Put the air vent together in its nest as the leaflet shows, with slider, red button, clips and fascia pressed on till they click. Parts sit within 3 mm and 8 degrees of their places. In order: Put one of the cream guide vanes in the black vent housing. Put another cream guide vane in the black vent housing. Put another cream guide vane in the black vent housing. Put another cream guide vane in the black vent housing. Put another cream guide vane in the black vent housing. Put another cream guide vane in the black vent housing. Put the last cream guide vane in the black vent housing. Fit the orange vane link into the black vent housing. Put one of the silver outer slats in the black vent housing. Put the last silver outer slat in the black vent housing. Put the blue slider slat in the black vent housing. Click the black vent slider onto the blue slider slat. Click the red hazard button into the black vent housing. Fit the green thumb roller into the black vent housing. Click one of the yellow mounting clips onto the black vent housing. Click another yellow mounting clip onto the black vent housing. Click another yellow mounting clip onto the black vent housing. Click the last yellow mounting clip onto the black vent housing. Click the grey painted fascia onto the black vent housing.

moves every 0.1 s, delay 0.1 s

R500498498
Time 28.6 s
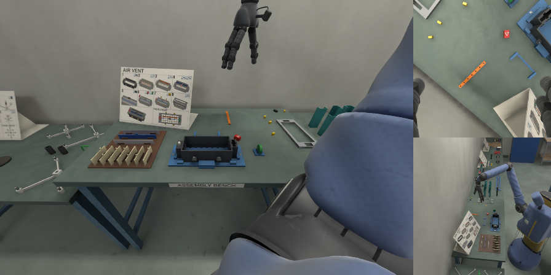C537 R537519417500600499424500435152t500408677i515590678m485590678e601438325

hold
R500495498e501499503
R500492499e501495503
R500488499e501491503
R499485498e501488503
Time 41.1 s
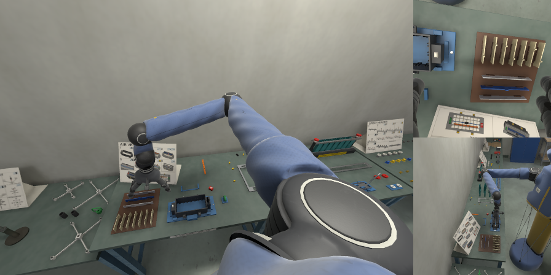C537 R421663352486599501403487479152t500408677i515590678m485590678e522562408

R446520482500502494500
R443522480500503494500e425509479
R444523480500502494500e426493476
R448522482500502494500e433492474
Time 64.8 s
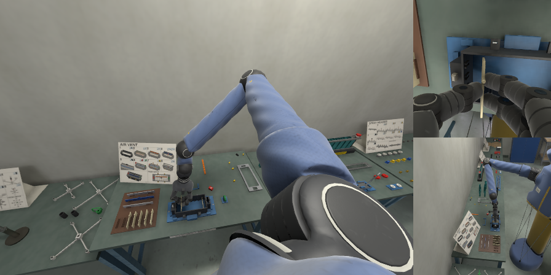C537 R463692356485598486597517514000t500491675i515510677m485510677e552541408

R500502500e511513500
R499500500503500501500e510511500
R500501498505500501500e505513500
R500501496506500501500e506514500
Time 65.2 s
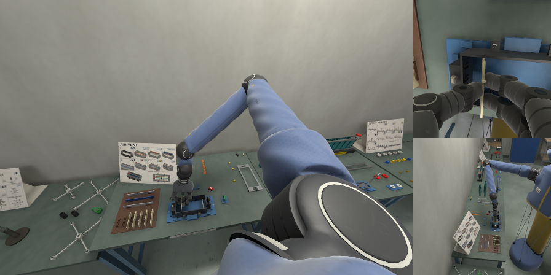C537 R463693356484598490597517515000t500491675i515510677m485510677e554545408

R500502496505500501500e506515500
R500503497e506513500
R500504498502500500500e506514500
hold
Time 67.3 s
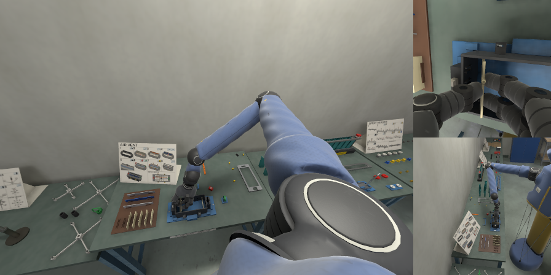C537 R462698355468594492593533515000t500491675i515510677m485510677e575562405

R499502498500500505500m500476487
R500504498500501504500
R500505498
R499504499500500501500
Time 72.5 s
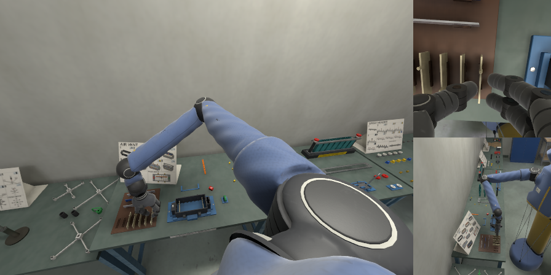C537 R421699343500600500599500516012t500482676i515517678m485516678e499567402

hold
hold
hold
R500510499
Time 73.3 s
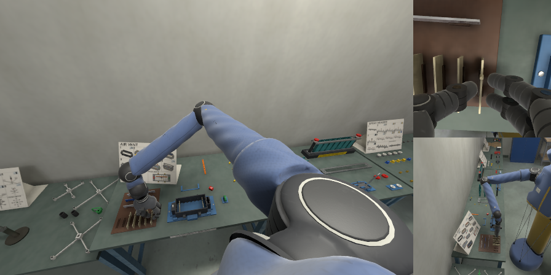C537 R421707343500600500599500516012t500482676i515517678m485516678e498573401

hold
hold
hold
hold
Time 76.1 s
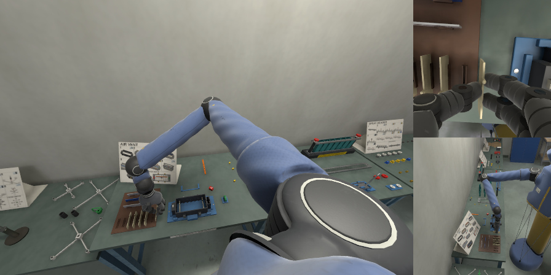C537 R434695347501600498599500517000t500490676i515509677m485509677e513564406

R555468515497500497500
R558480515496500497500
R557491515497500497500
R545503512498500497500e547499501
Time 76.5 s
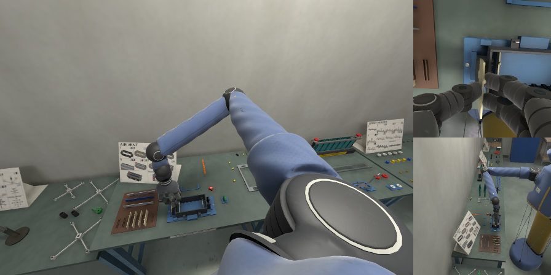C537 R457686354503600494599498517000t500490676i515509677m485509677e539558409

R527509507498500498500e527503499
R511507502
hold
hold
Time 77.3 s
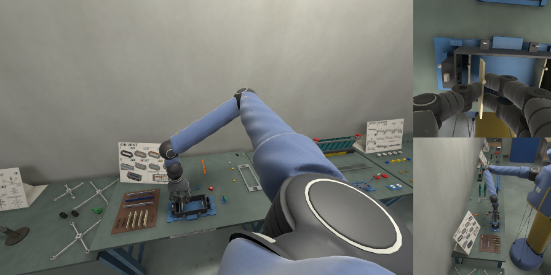C537 R464689356505600492598496517000t500490676i515509677m485509677e546559409

R500505499502499492500
R499506498501499493500
R500505498
R501503499
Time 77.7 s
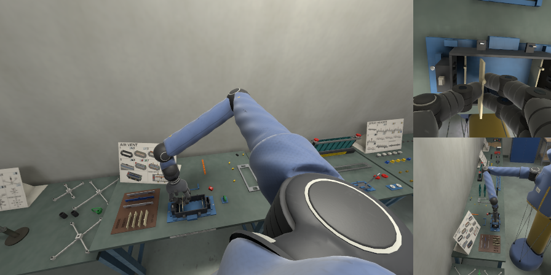C537 R465692356514599493598488518000t500490676i515509677m485509677e538560409

R501501500501500500500
R500500499503500501500
R499500497505500501500
R499501496505500501500
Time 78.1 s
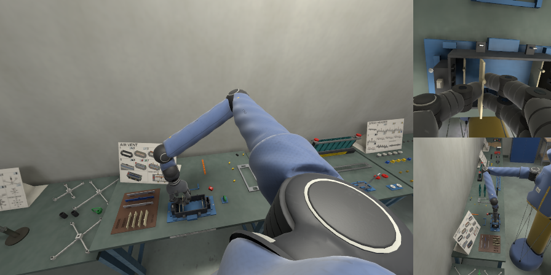C537 R465693357513599497598488517000t500490676i515509677m485509677e536560409

R499502497505500501500
R501504497504500501500
R501504497
R501502498501500500500
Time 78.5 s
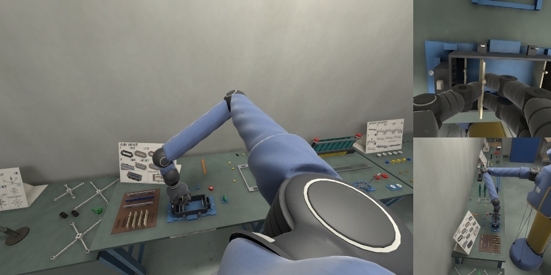C537 R465695356511599502598489517000t500490676i515509677m485509677e535562409

hold
hold
hold
R499504499
R499510499
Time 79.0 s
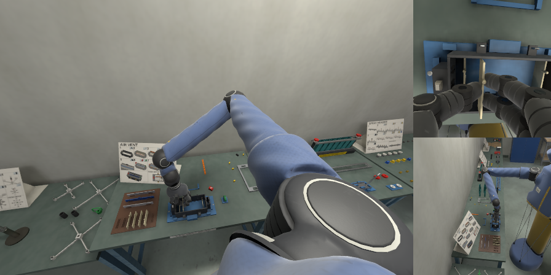C537 R465695356511599502598488517000t500490676i515509677m485509677e534562409

R499511499
R499509499
R500508498
R500507498e501503500
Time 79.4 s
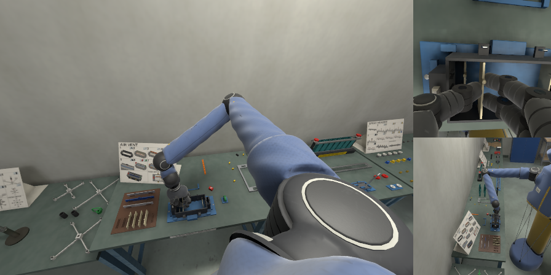C537 R465700356512599502598488517000t500490676i515509677m485509677e533566408

hold
R500500499
hold
Rt500527485m500478488
Rt500521490i500483492m500483492
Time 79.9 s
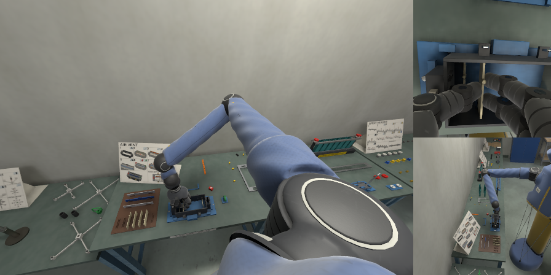C537 R465702356512599502598488517000t500490676i515509677m485509677e533566408

Rt500507497i500494498m500494498
Rt500499500i500501500m500501500
Rt500498500i500502500m500502500
Rt500497500i500503500m500503500
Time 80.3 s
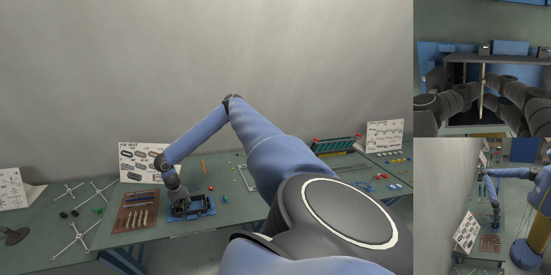C537 R465702356511599502598488517001t500488676i515511678m485511678e533566408

Rt500496499i500503499m500504499
Rt500496500i500503500
Rt500496500i500502500m500502500
R499497499t500496501
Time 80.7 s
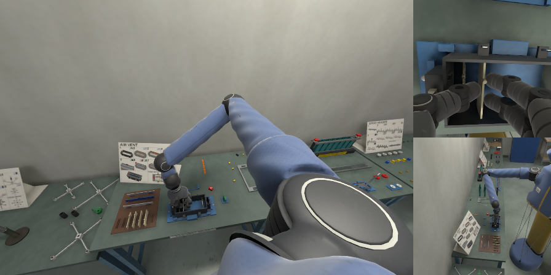C537 R465701356511599502598488517005t500486675i515514678m485514677e533566409

R498485498t500495501
R498472498
R494463497500500500500t500499501i500501500m500501500
R487463495500500501500e492467501
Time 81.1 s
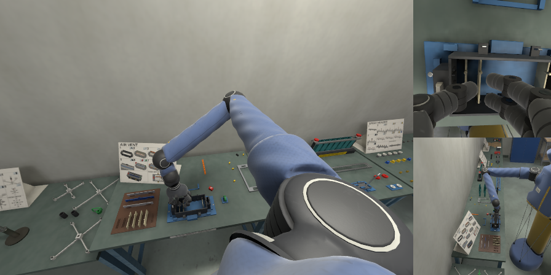C537 R464692356511599502598489517010t500482676i515515678m485515678e534560409

R471477491500500502500i500502500m500502500e470470499
R455495487499500502500e457487496
R446508485499500502500
R446512485499500503500
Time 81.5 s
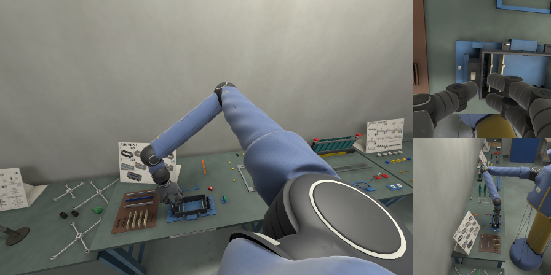C537 R447688352508600501598492517011t500483676i515516678m485516678e517553407

R447513485500500504500
R448512485500500504500t500499500e460513490
R448512484500500504500
R450512485500501504500
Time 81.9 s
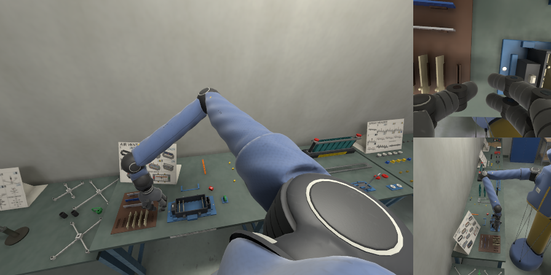C537 R425694345504600500599496517012t500482676i515517678m485517678e498558402

R461512488500500504500e480522492
R473510492500500503500e490521495
R488506496
hold
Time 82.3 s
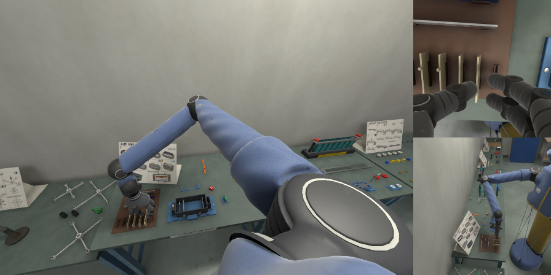C537 R413698342501600500599499516013t500482676i515517678m485516678e491565399

hold
hold
hold
hold
R498511498
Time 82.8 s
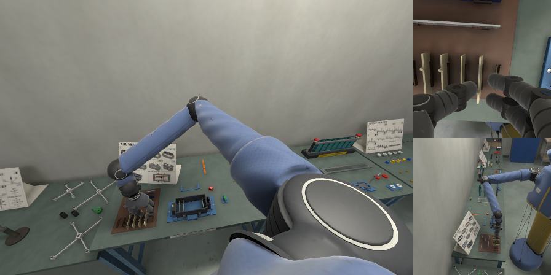C537 R413698342500600500599500516013t500482676i515517678m485516678e491565399

R496521498
R497522498500499501500
R498515499
R501508499
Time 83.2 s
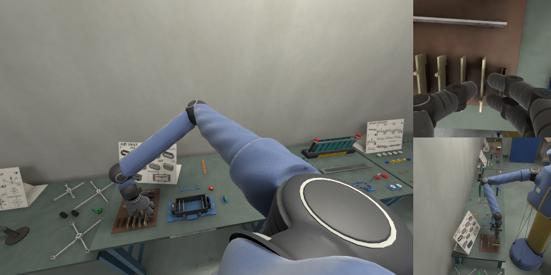C537 R412706342500600500599500517012t500482676i515517678m485517678e490571398

hold
hold
R499499498t500498501
hold
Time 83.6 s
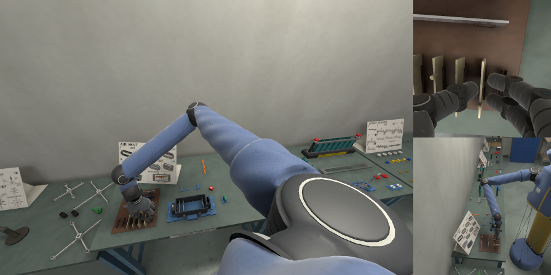C537 R412707342499600500599501517011t500483676i515517678m485517678e490572398

hold
Rt500501501i500497500m500497500
Rt500504500i500496500m500496500
Rt500504500i500496500m500496500
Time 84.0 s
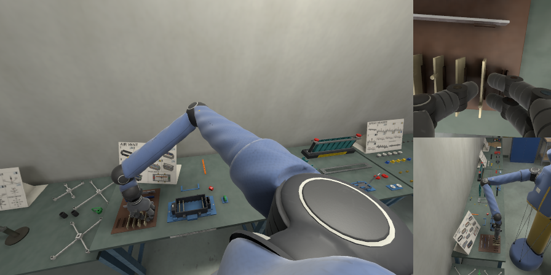C537 R412707342499600500599501517009t500484676i515516678m485515678e490572398

Rt500505500i500495500m500496500
Rt500504500i500495500m500496500
Rt500504500i500495500m500495500
Rt500504499i500497499m500497499
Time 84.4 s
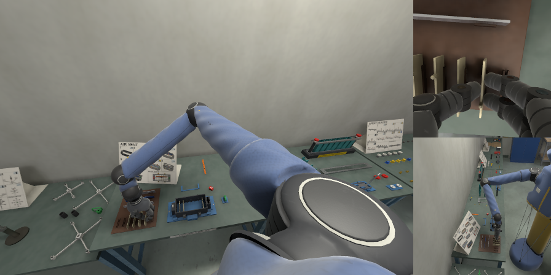C537 R412707342499600500599501517001t500488677i515511679m485511678e490572398

Rt500515493i500489495m500489495
Rt500525485i500481490m500481490
Rt500528483i500478488m500478488
Rt500528484i500477489m500477489
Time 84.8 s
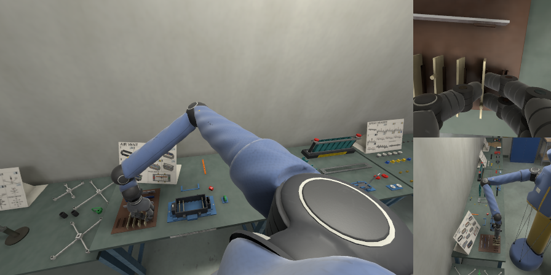C537 R412707342499600500599501517000t500491675i515510678m485510677e490572398

Ri500477489
hold
hold
R504488500500506500500
R510477501500513499500
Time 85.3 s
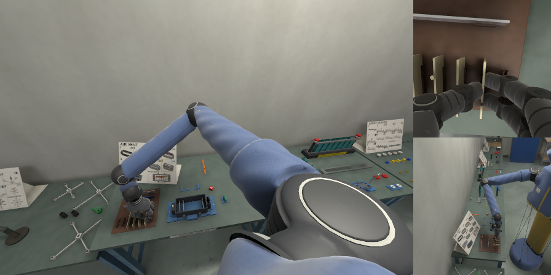C537 R413706342499600500599501514000t500491675i515510678m485510678e491571399

R522471504499525499500
R532472505499537500500e539491514
R538473507498543500500e546493514
R538475507498544499500e547494513
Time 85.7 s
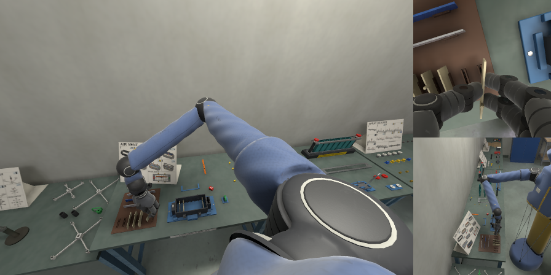C537 R424694345499600499594501467000t500491675i515510678m485510678e506567404

R537480508498544499500e546497510
R537485507498544499500e549499509
R538489507498545500500e550502506
R538492507499544500500e550502505
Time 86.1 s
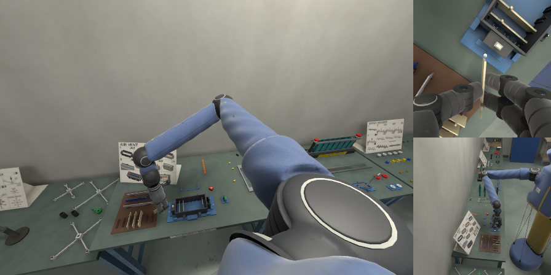C537 R440688349497600497555499417000t500491675i515510678m485510678e526566408

R538494507499544500500e550503503
R538495507499544500500e550503501
R537497507499544501500e551503499
R537498507499545501500e551503497
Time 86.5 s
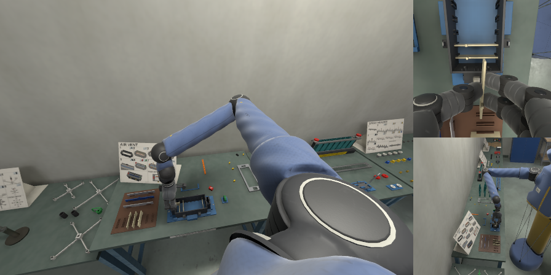C537 R455686352495600498494498400000t500491675i515510678m485510678e546567409

R538499507500545501500e550503496
R537498507500544501500e548502494
R537499506500543501500e547501493
R537499506500544501500e543500491
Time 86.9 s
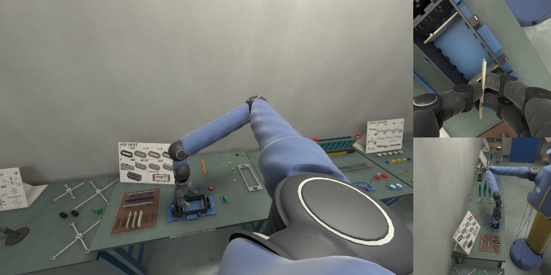C537 R471686356492600502435497424000t500491675i515510678m485510678e565567406

R537500506501544501500e542500491
R535501506501542501500e539501490
R528505505501533500500e530501493
R518508503500522500500t500526485i500477488m500477488
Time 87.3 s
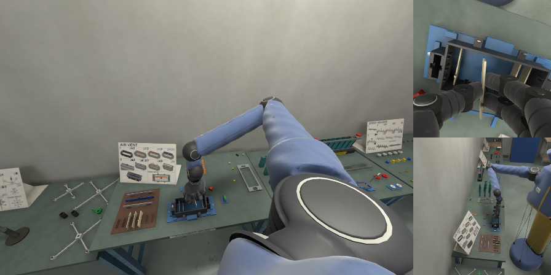C537 R485687359494600507404496473000t500491675i515510678m485510678e579568403

R508505501500511500500
hold
R500499498
hold
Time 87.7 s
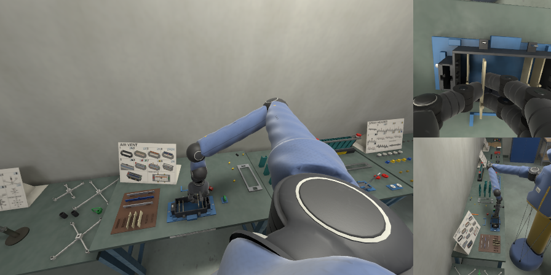C537 R487689360494600507402496482000t500491675i515510678m485510678e581568402

hold
hold
R501501499
R502504500499499500500
R502505500
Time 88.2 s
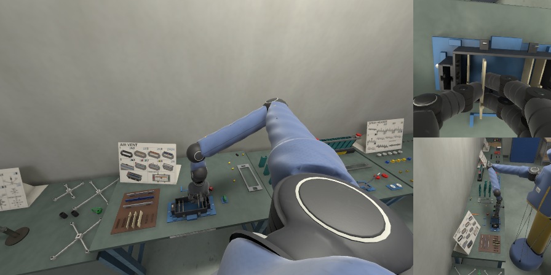C537 R488690360494600507402496482000t500491675i515510678m485510678e582569402

R501504499499500500500
R500503497
R499501496
R499501497498500500500
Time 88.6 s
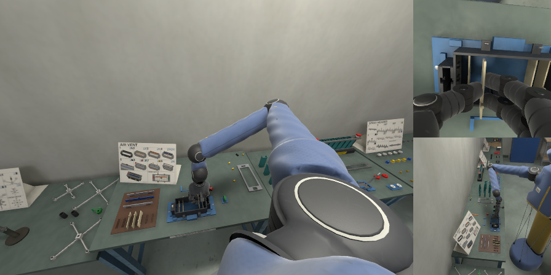C537 R488692360494600506402495482000t500491675i515510678m485510678e582570402

R500501499496500500500
R500501501495500499500
R500501501495500499500
R499503500496500500500
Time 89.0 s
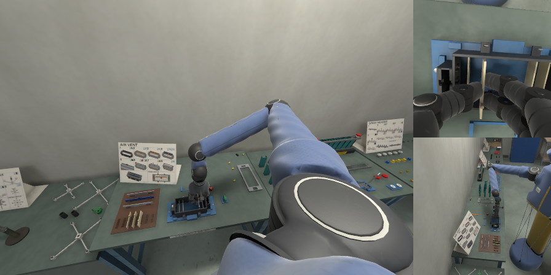C537 R488693360495600499402495482000t500491675i515510678m485510678e584570401

R500504500498500500500
hold
hold
hold
hold
